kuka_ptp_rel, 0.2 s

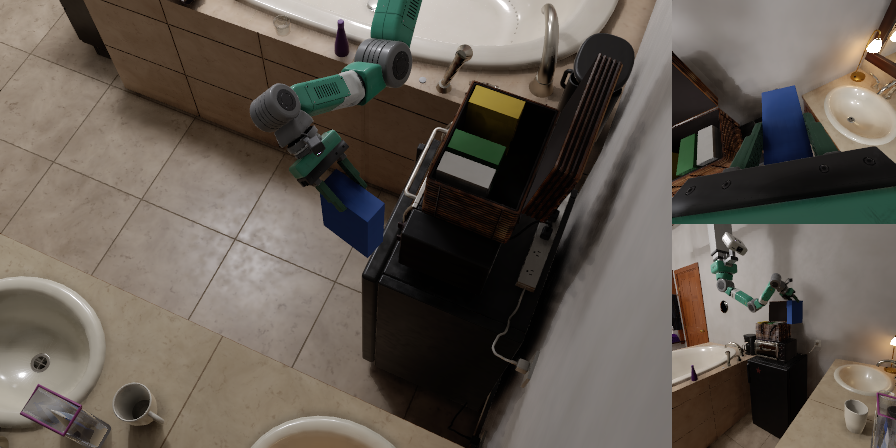R joints -26 54 29 74 34 -112 114, 596 283 587, 1 82 -57, 100 -1 0, 53. Torso joints 529. Base. Camera 1117 739 1845, -32 -31 -89, -64 77 -3

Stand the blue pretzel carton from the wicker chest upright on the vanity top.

PTP_REL {A1 0.05, A2 0.04, A3 -0.02, A4 -0.06, A5 -0.02, A6 0.00, A7 -0.04}
GRIP(42.7)
SET_base({forward 60.0, left 16.4, turn_left -2.61})
